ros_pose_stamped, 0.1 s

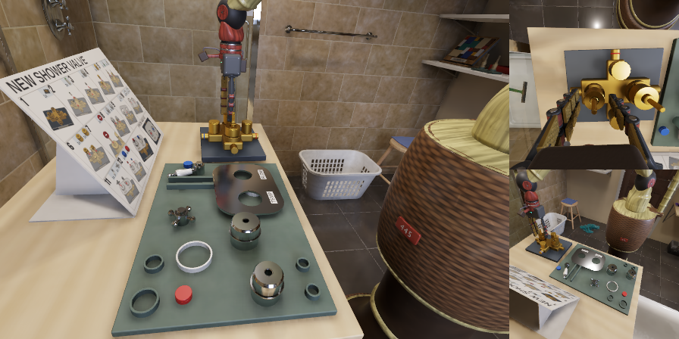R 512 -505 99, 0 1 -100, 0 100 1, 56. Camera 631 310 372, -23 -83 -51, -97 22 8
pose: {position: {x: 0.5125, y: -0.5050, z: 0.0991}, orientation: {x: 0.002, y: 1.000, z: 0.003, w: 0.001}}
gripper: {position: 0.0555}

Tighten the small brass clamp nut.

pose: {position: {x: 0.5125, y: -0.5050, z: 0.0991}, orientation: {x: -0.133, y: 0.991, z: 0.004, w: 0.000}}
